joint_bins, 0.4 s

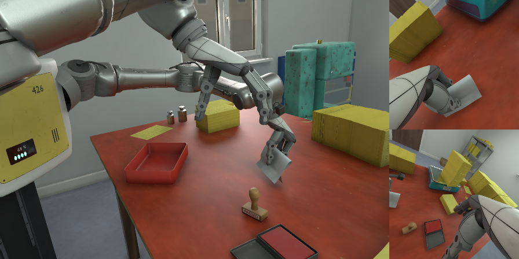R joints 100 40 -63 93 -110 93 -108, 612 18 305, 0 0 -100, 100 0 0, 104, tips 9 -10 133, 25 112 135, 7 113 135, -11 113 131. L joints 63 61 -62 96 70 -85 84, 679 331 57, -33 -24 -91, -73 -54 41, 0, tips 17 -39 134, 25 -54 135, 7 -56 135, -11 -52 132. Torso joints 603. Camera 711 -489 458, -31 89 -33, 95 30 -8

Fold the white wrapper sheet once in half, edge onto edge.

128 128 128 128 128 128 128 255 128 128 128 128 128 128 128 128 128 128 128 128 134 113 135 77 172 115 89 1 128 128 128 128 128 128 128 128 128 128 128 128 128
